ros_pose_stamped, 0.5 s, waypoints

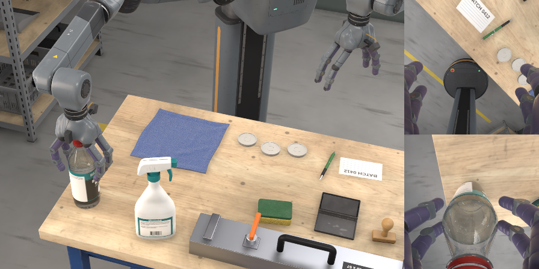R 433 -853 1037, 2 -1 -100, 75 66 1, 87, tips 22 -53 176, 22 53 176, -22 53 176, -22 -53 176. L 529 -58 1154, 0 0 -100, 0 -100 0, 151, tips 22 88 176, 22 -88 176, -22 -88 176, -22 88 176. Camera 1713 -1195 2252, -67 37 -65, 47 88 2
right_pose: {position: {x: 0.4329, y: -0.8529, z: 1.0367}, orientation: {x: 0.414, y: 0.910, z: 0.000, w: 0.010}}
right_gripper: {position: 0.0865}
right_thumb: {thumb_x: 0.0221, thumb_y: -0.0528, thumb_z: 0.1760}
right_index: {index_x: 0.0221, index_y: 0.0529, index_z: 0.1759}
right_middle: {middle_x: -0.0221, middle_y: 0.0532, middle_z: 0.1756}
right_ring: {ring_x: -0.0221, ring_y: -0.0532, ring_z: 0.1756}
left_pose: {position: {x: 0.5291, y: -0.0577, z: 1.1543}, orientation: {x: 1.000, y: 0.001, z: 0.001, w: 0.002}}
left_gripper: {position: 0.1513}
left_thumb: {thumb_x: 0.0221, thumb_y: 0.0876, thumb_z: 0.1759}
left_index: {index_x: 0.0221, index_y: -0.0877, index_z: 0.1758}
left_middle: {middle_x: -0.0221, middle_y: -0.0877, middle_z: 0.1758}
left_ring: {ring_x: -0.0221, ring_y: 0.0877, ring_z: 0.1758}

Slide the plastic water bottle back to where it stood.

right_pose: {position: {x: 0.4317, y: -0.8558, z: 1.0054}, orientation: {x: 0.467, y: 0.884, z: 0.001, w: -0.001}}
right_gripper: {position: 0.0869}
right_thumb: {thumb_x: 0.0221, thumb_y: -0.0525, thumb_z: 0.1760}
right_middle: {middle_x: -0.0221, middle_y: 0.0525, middle_z: 0.1759}
right_ring: {ring_x: -0.0221, ring_y: -0.0535, ring_z: 0.1756}
left_pose: {position: {x: 0.5280, y: -0.0558, z: 1.1528}, orientation: {x: 1.000, y: 0.001, z: 0.002, w: 0.003}}
